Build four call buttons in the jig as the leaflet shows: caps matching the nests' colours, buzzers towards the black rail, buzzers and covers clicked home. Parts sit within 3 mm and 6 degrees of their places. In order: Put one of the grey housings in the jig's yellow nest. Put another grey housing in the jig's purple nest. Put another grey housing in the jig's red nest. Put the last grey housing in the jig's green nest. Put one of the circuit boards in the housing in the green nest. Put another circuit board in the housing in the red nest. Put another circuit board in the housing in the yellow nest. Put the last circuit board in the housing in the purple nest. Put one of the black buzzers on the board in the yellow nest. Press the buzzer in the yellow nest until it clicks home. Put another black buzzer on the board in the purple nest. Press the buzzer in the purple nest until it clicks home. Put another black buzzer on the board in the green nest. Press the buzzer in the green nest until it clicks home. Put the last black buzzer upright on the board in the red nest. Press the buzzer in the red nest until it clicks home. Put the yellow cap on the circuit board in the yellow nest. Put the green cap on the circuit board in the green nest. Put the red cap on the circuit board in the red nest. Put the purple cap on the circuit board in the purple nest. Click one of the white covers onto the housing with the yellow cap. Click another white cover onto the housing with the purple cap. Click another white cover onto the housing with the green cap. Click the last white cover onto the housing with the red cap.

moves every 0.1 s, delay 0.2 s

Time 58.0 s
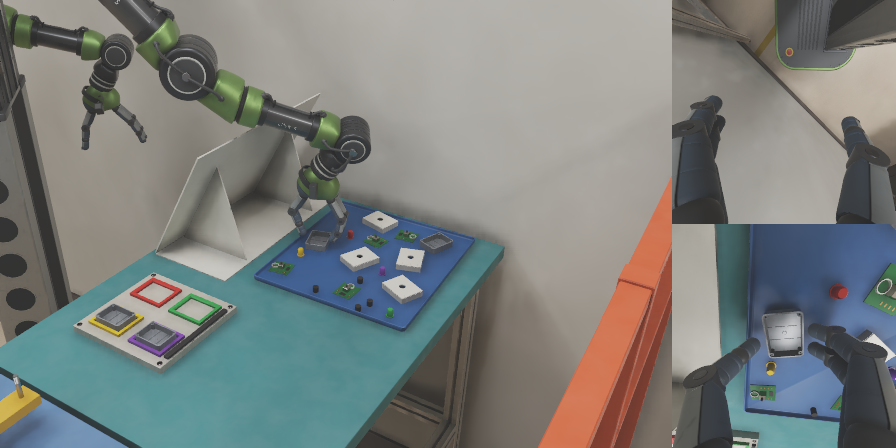C530 R493696588499600500597500474053t500465646i512534647m488534647e433600578 L360683683512599501401512490126t500575645i512426647m488426647e291594675

hold
R499500500500500500500
hold
hold
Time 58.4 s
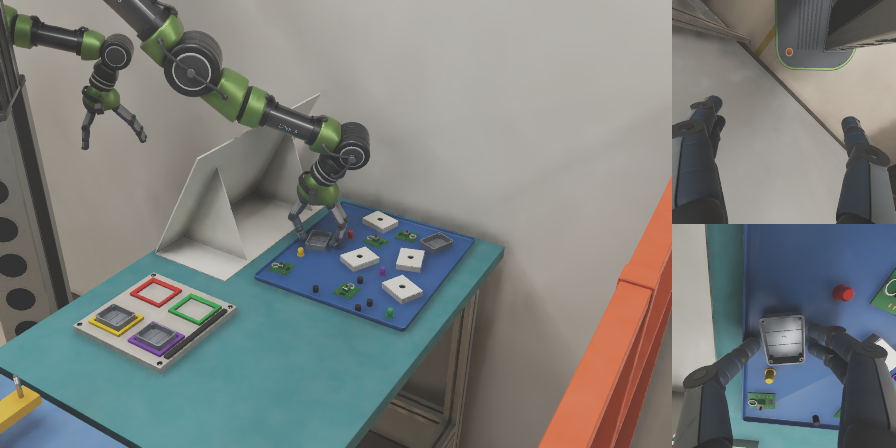C530 R493698588500600501596500473053t500465646i512534647m488534647e435599578 L360683683512599501401512490126t500575645i512426647m488426647e291594675

hold
Rt500505500i500495500m500495500
hold
Rt500505500i500495500m500495500
Rt500501500i500499500m500499500
